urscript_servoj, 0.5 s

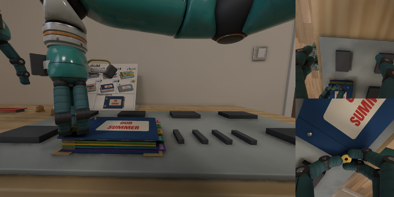R joints 121 17 -71 91 93 -93 -117, 375 144 36, 0 0 -100, -79 -62 0, 3, tips 0 -12 128, 12 13 130, -12 3 128. L joints 111 103 -65 116 111 -99 -138, 416 361 143, -1 0 -100, 100 1 -1, 124, tips 0 71 146, 12 -70 147, -12 -70 146. Torso joints 381. Base. Head 1 6. Camera 188 2 119, 99 2 -10, 2 -100 0
servoj([2.1079, 0.2910, -1.2470, 1.5913, 1.6236, -1.6265, -2.0505]) # right
rq_move(249) # right
set_thumb([0.000, -0.012, 0.128]) # right
set_index([0.012, 0.013, 0.130]) # right
set_middle([-0.012, 0.003, 0.128]) # right
servoj([1.9415, 1.8062, -1.1418, 2.0170, 1.9387, -1.7230, -2.4165]) # left
rq_move(4) # left
set_thumb([0.000, 0.071, 0.146]) # left
set_index([0.012, -0.070, 0.147]) # left
set_middle([-0.012, -0.070, 0.146]) # left
set_torso([0.381])
set_base([0.000, 0.000, 0.0000])
set_head([0.0207, 0.1010])

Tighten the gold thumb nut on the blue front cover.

servoj([2.1228, 0.2942, -1.2654, 1.5852, 1.6394, -1.6082, -0.9909]) # right
rq_move(255) # right
set_thumb([0.000, 0.000, 0.121]) # right
set_index([0.012, 0.000, 0.123]) # right
set_middle([-0.012, -0.003, 0.126]) # right
servoj([1.9390, 1.8079, -1.1437, 2.0192, 1.9379, -1.7195, -2.4176]) # left
rq_move(5) # left
set_thumb([0.000, 0.072, 0.146]) # left
set_index([0.012, -0.070, 0.146]) # left
set_torso([0.382])
set_head([0.0227, 0.1009])
